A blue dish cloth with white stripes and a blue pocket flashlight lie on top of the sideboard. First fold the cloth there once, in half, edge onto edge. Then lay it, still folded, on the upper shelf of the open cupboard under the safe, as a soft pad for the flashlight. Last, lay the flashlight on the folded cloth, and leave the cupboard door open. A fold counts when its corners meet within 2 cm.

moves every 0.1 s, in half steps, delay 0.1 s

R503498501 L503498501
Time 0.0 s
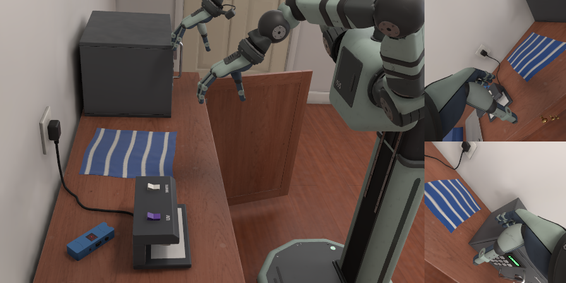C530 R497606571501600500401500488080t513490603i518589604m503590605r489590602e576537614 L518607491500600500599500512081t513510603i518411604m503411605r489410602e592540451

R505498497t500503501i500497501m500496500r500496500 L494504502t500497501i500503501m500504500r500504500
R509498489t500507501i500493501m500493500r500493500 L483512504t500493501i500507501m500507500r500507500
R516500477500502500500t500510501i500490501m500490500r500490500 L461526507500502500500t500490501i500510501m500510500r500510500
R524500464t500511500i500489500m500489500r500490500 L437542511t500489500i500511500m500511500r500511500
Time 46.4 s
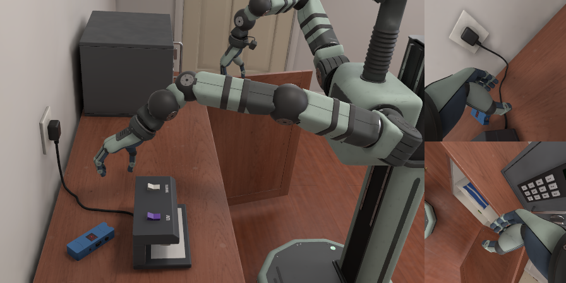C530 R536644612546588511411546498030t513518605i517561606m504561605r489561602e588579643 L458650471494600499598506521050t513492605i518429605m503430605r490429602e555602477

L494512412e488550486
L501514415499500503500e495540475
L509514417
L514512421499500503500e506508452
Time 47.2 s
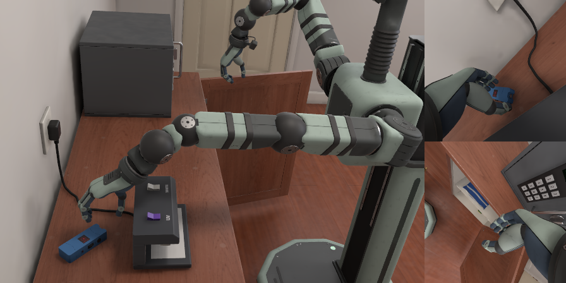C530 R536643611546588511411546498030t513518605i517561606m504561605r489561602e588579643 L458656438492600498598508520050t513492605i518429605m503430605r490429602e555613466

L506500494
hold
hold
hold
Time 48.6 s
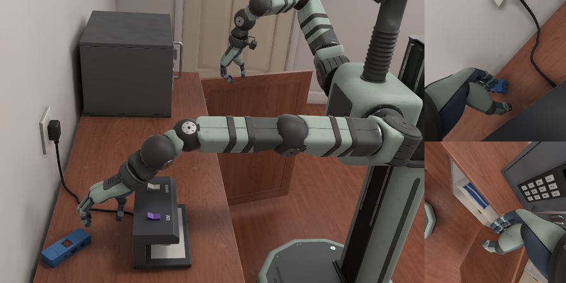C530 R536644612546588511411546498030t513518605i517561606m504561605r489561602e588579643 L458658436490599498598511518053t513493605i518428605m503428605r490427602e556613461

L501512487501504509500t500511499i500491500m500489500r500490500
L501514487500504507500t500509499i500494500m500491500r500491500
L502516492501504504500i500495500
L503514493t500503500
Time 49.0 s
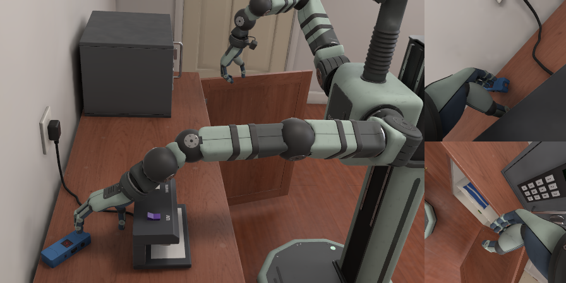C530 R536643611546588511411546498030t513518605i517561606m504561605r489561602e588579643 L457660434484599499598515516074t513504604i518418605m503417605r489417602e557613457

L503514498499502503500i500498500
L504516499
L504514499
L504512499
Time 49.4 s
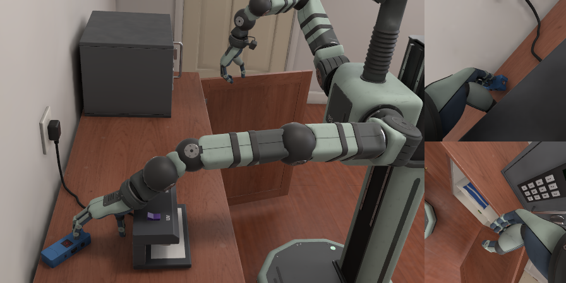C530 R536643611546588511411546498030t513518605i517561606m504561605r489561602e588579643 L457664433483599499597517515080t513507604i518414605m503415605r489414602e558615456

hold
hold
hold
L504502507502494499500t500498500i500502500m500502500r500501500
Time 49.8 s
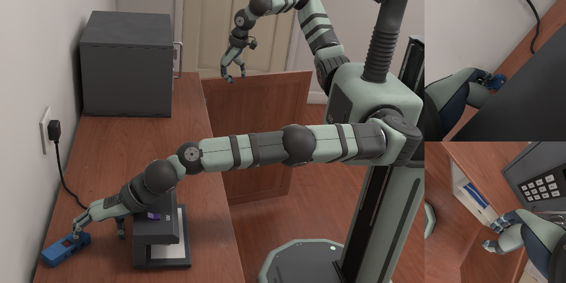C530 R536643612546588511411546498030t513518605i517561606m504561605r489561602e588579643 L457665432482598499597518514080t513507604i518414605m503414605r489414602e558616456

L505502511502488496500t500494500i500506500m500506500r500504500
L505502518502482496500t500491500i500509500m500510500r500508500
L504500524502478496500t500490500i500510500m501513501r500510500
L505500525505476497500t500489500i500511500m501514501r500511500
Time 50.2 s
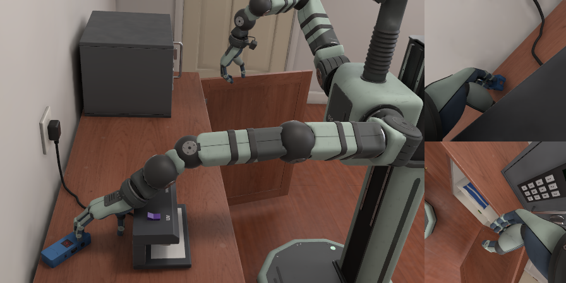C530 R536643612546588511411546498030t513518605i517561606m504561605r489561602e588579643 L457665436484599498595516527065t513498605i518423605m503419605r490421602e557613458

L505502525505474497500t500489500i500511500m500513501r500511500
L505504528505472497500t500488500i500511500m500512500r500511500
L505504528505472497500t500490500i500505500m500512500r500511500
L505506525505472497500t500497500i500505500m501512500r500505500e479534562
